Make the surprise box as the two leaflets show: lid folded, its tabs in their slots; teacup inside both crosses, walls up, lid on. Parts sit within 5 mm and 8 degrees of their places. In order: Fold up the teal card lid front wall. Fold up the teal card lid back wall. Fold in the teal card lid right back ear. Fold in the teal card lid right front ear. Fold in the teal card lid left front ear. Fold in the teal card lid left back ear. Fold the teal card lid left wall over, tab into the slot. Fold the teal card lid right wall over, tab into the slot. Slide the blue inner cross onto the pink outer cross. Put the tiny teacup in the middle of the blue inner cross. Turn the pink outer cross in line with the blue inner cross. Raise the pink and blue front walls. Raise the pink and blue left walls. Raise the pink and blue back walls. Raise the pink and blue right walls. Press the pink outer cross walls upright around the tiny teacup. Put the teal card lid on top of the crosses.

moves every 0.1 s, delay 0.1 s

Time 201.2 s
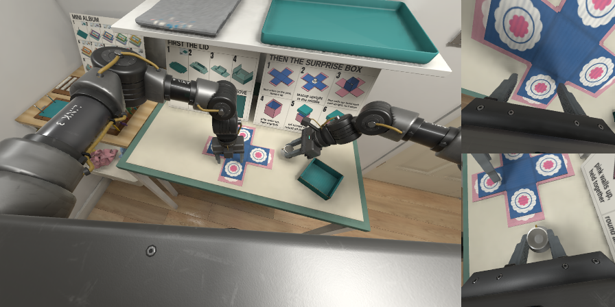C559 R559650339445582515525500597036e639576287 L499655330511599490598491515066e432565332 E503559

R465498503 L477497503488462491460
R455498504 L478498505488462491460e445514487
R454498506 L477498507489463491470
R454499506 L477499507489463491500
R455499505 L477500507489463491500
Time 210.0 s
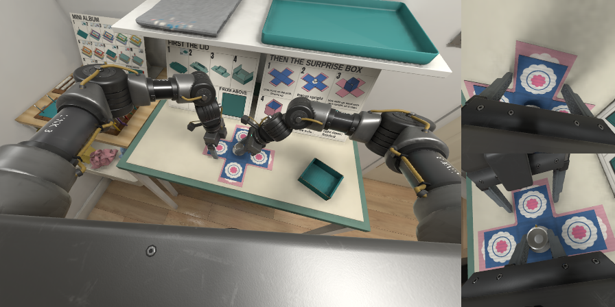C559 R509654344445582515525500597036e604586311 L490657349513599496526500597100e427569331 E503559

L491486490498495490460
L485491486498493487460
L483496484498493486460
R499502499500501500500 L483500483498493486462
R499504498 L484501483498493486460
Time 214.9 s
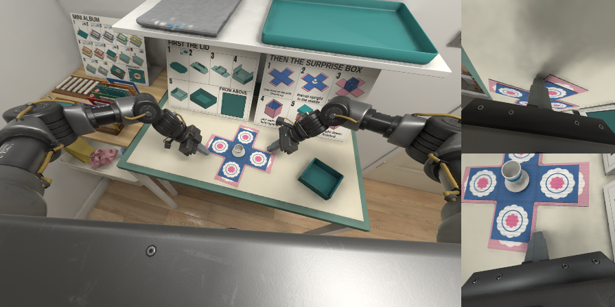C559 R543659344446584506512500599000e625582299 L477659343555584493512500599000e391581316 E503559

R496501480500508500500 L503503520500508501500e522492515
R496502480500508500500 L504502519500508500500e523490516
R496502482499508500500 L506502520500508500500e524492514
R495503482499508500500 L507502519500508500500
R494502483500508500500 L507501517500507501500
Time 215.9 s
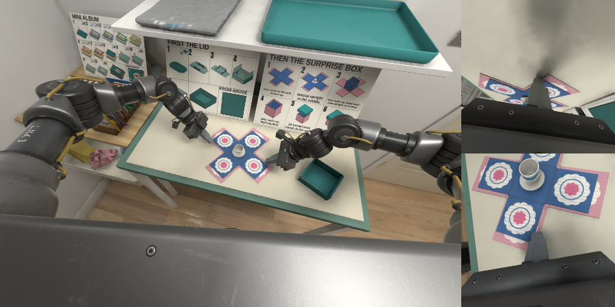C559 R536655333445582515527500596000e627584297 L480656354549585480542497591000e407573326 E503559

R458492525501486507500 L498494478510530502500
R466502521501488506500 L498496476510530502500
R477509514501491504500 L498497476510530502500
R489512507 L499497476510530502500
R496512502 L500498478510529503500
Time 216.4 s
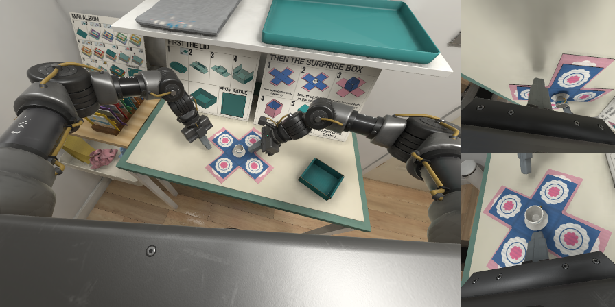C559 R520655342436577504506500600000e613586306 L479654343534591474582485555000e410565328 E503559

R499510500 L500499478510530503500e512485505
R499509500e498502500 L499500477509530502500e513485505
R498509500500500500500 L500500478509530502500
R497511500 L498501479510530502500
R497512500 L499502480510530502500
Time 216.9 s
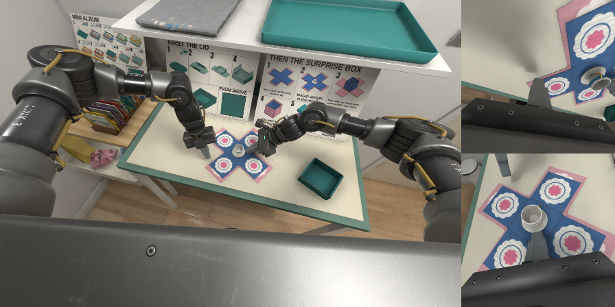C559 R519658344435576504506500600000e612588307 L479654332517596478599484503000e416559331 E503559

L498503481510529502500
L498503481509530502500
L498504481509530503500
L499505482510529503500
L500506482510529502500
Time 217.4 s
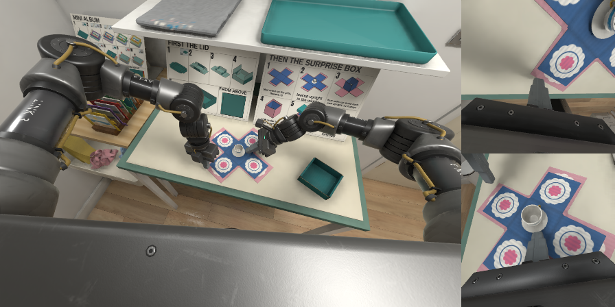C559 R519658344435576504506500600000e612588307 L478655322503599490587492450000e423556333 E503559

L500507487507524501500
L500508493505517501500e515502501
L500506498503510501500e510501501
Le504499501
hold
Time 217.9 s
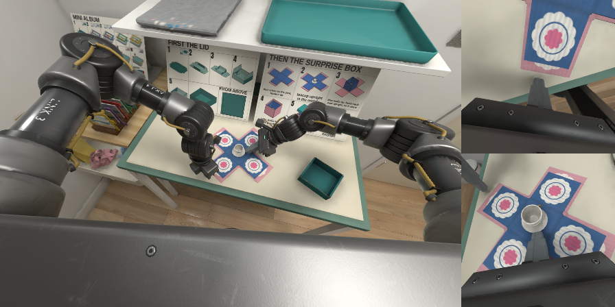C559 R519658344435576504506500600000e612587307 L478657316500600501566501425000e429557334 E503559

hold
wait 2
L500501503
L499502504
L499502504
hold
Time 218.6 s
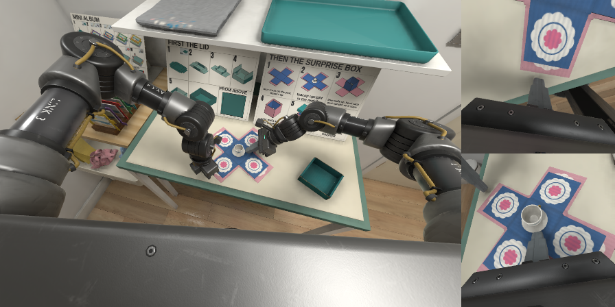C559 R519657344435576504506500600000e612587307 L478657316500600501566501425000e429557334 E503559

hold
hold
L503501498499497500500
L506502494499494499500
L507506497
L504509502
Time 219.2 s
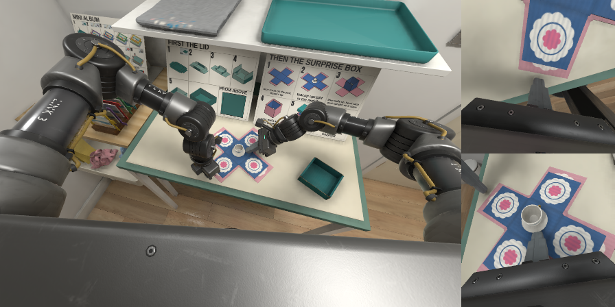C559 R519657344435576504506500600000e612587307 L479658315500600500569500428000e430557334 E503559

L504508505
L504504506
L505502506500500500500
L503502506
L503498506503500497500
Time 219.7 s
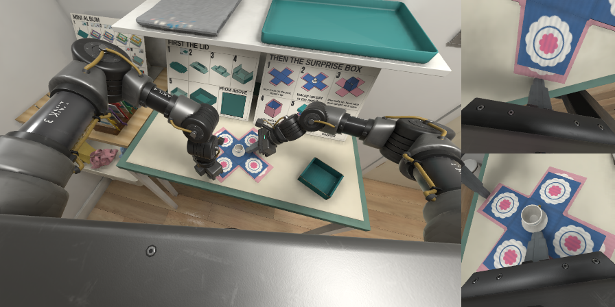C559 R519657344435576504506499600000e612587307 L482660316499600499570500429000e433559334 E503559

L503494506506500493500
L504489507510500490500
L505486507512500488500
L506484508513500486500
L507483509513500485500
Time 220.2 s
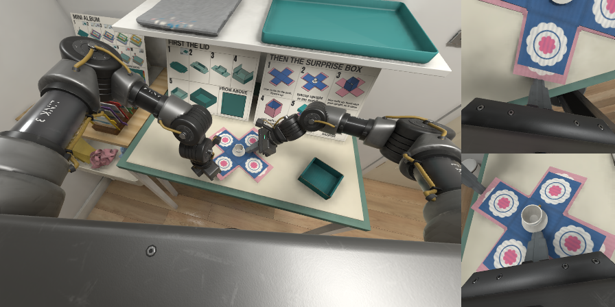C559 R519657344436576504506499600000e612587307 L482655317512598513570501428000e424558333 E503559

L510484511514499484500
L512486513514499485500
L518484518514500485500
L523481524514500486500
L525482527512500487500e481513492
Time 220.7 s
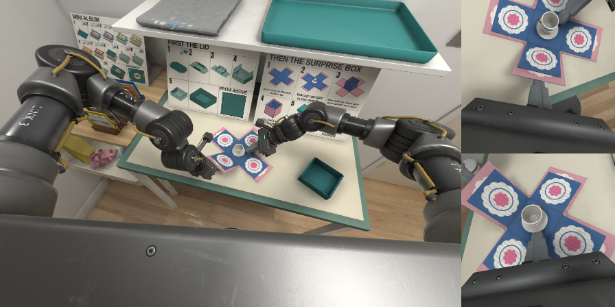C559 R519657344435576504506499600000e612587307 L488647322536586535570500429000e412563330 E503559

L524487527510500490500e485515494
L524493528506500494500
L525499527
L526503527
L524507525
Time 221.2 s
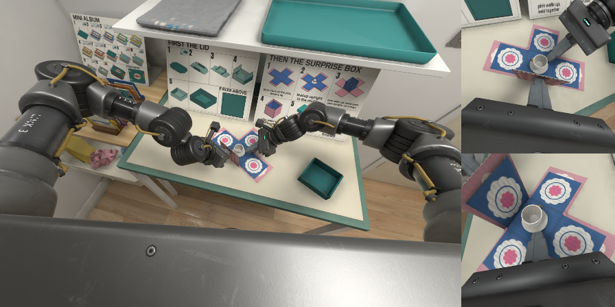C559 R519658344435576504506499600000e612588307 L501642335545577545570500429000e414567330 E503559

L514506517
L503503506500500499500
L489498492
L479495481
L471498473
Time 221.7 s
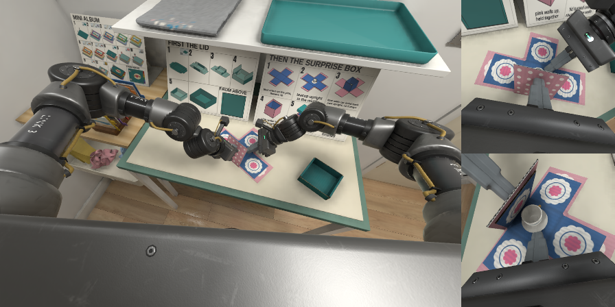C559 R519658344435576504506500600000e612588307 L503643338546577545570500429000e412568329 E503559

L468504469499500501500
L467510467494500506500e496489502
L465511472490500510500e510473507
L460509497491499513500
L454507524494498514500
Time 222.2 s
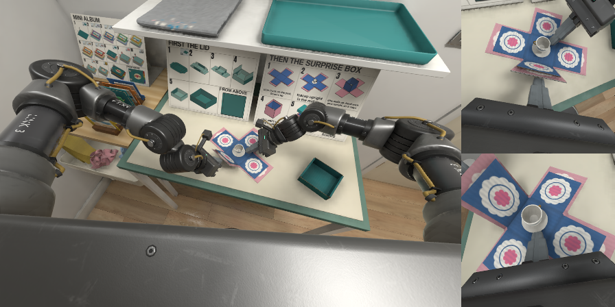C559 R519658344435576504506499600000e612588307 L487645322539584539570500429000e408562329 E503559

L458505544497498514500
L467505552497499513500
L482505557498499513500
L492506559498498513500e524486510
L501508558498498513500e538490513
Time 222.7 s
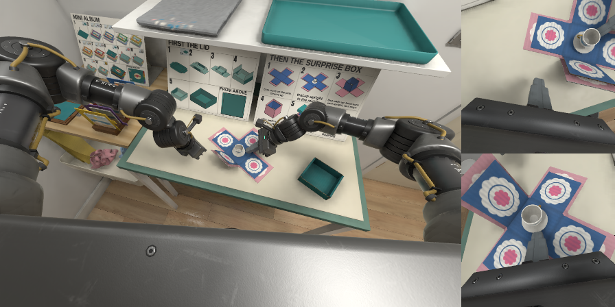C559 R519658344435576504506499600000e612588307 L472647345518592535570513430000e407553329 E503559

L507510556498498513500e547496514
Re496504500 L515514552498498513500e557504512
L522519547498499512500e564510509
L523519535499499510500e558513505
L520517523500499508500
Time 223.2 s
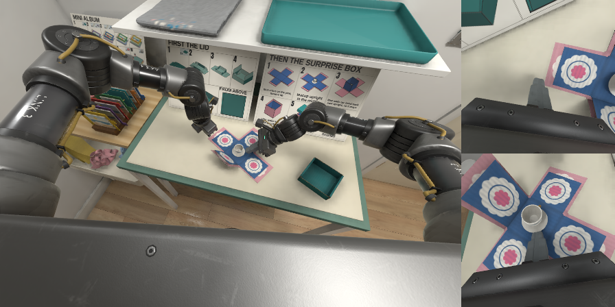C559 R519658344435576504506500600000e612588307 L478654371497595531568525431000e434556334 E503559

L512515510
L506511503
L503509498500500500500
L503505497
L503503497
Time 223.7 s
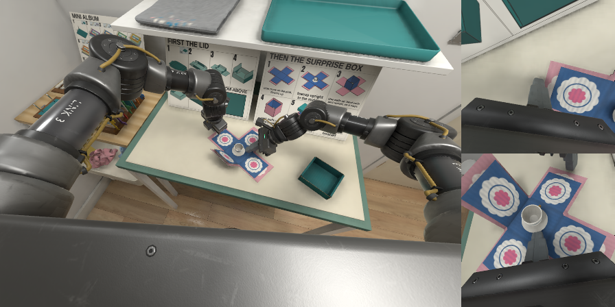C559 R519656344435576504506499600000e613587307 L483657374491595531567529432000e442558334 E503559

L503502498
L502497498
L502491498
L502485498
L503481498
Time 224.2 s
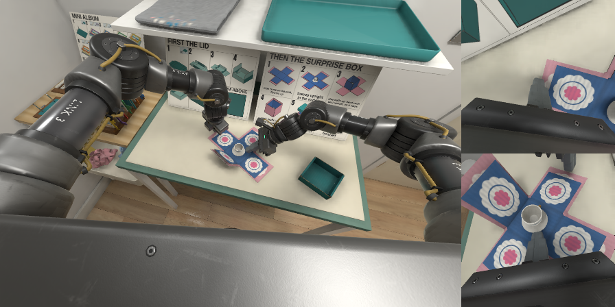C559 R519656344435576504506499600000e612587307 L484655372491594532567529432000e442555334 E503559

L504479497
L503482498500500500500
L493495509502501498500
L484511519503501496500
L485527517503502494500
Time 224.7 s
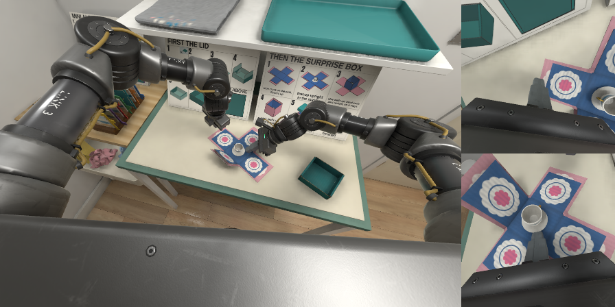C559 R518656344435576504506499600000e612587307 L483647373493594534567530432000e437552334 E503559

L497533506502502492500
L506525496501502490500
L510509492500502489500
L508490492500503486500
L506478493501503483500
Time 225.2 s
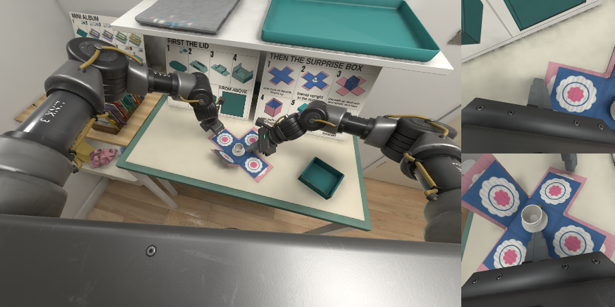C559 R519656344435576504506500600000e612587307 L484657373508593536569520431000e425559333 E503559

L504476495501502484500
L504482495500501487500
L505486496499501489500
L506487495499501489500
L511483490500500486500e475501492
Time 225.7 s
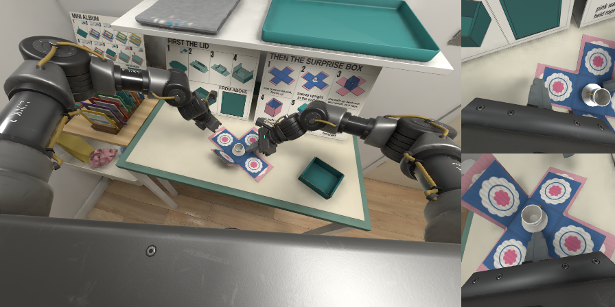C559 R519656344435576504506499600000e612587307 L487646369531588536570504429000e410557330 E503559

L515480484501500483500e474503490
L520481479502499484500e479506492
L522487477503499488500e490508496
L525495475504500495500e507508502
L526500474504500501500e521504508
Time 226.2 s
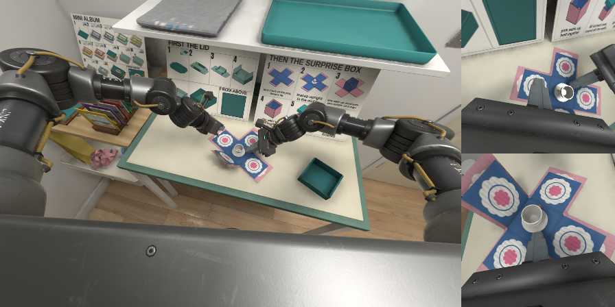C559 R519658344435576504506499600000e612587307 L496638359550577540570491429000e403560328 E503559

L525507475505500504500e533506509
L522509480505500505500e534504510
L514508488
L504504498
L489498512
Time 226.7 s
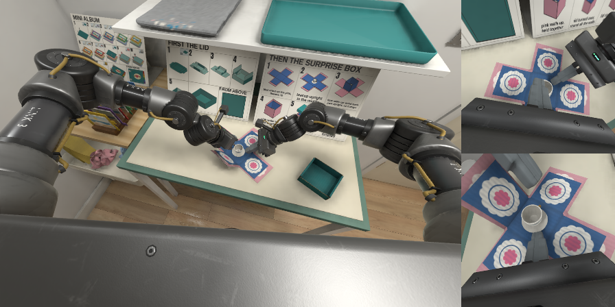C559 R519658344435576504506499600000e612588307 L506641348546576545570500429000e415562331 E503559

L480493520
L483494517
L493498509
hold
hold
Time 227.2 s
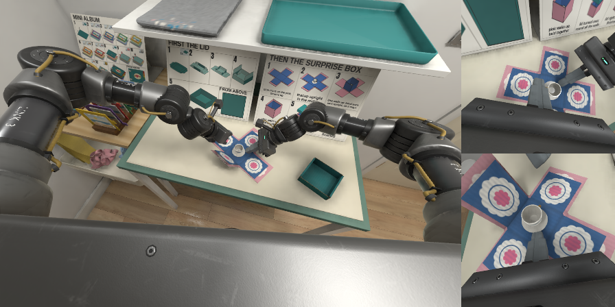C559 R519658344435576504506499600000e612587307 L501639354546577545570499429000e410560330 E503559

hold
L487504516
L474507530499500501500
L466512538494500506500
L467514536490500510500
